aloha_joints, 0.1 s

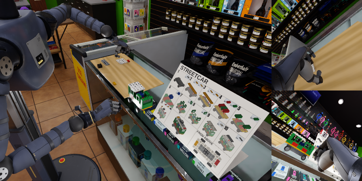R joints -2 35 -50 114 -92 -31 112, 452 -48 72, 78 37 -50, 45 21 87, 0, tips 21 44 80, 17 46 124, 6 43 74, -10 40 66, -22 39 60. L joints 62 90 -82 117 44 -57 74, 453 470 109, -1 0 -100, -87 -49 1, 33, tips 15 -14 110, 15 -80 111, 7 -43 74, -10 -40 66, -22 -39 59. Torso joints 864. Base. Camera 511 -748 674, 2 82 -58, 100 -3 0
[1.084, 1.579, -1.425, 2.049, 0.769, -0.996, 1.293, 0.35, 0.015, -0.014, 0.110, 0.015, -0.080, 0.111, 0.007, -0.043, 0.074, -0.010, -0.040, 0.066, -0.022, -0.039, 0.059, -0.033, 0.608, -0.875, 1.987, -1.611, -0.545, 1.954, 0.00, 0.021, 0.044, 0.080, 0.017, 0.046, 0.124, 0.006, 0.043, 0.074, -0.010, 0.040, 0.066, -0.022, 0.039, 0.060, 0.864, 0.000, 0.000, 0.000]

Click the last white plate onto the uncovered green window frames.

[1.047, 1.648, -1.434, 1.937, 0.830, -0.842, 1.181, 0.35, 0.015, -0.014, 0.110, 0.015, -0.081, 0.111, 0.007, -0.043, 0.074, -0.010, -0.040, 0.066, -0.021, -0.039, 0.059, -0.033, 0.608, -0.874, 1.987, -1.610, -0.545, 1.953, 0.00, 0.021, 0.045, 0.080, 0.017, 0.047, 0.125, 0.006, 0.043, 0.074, -0.010, 0.040, 0.066, -0.022, 0.039, 0.060, 0.864, 0.000, 0.000, 0.000]
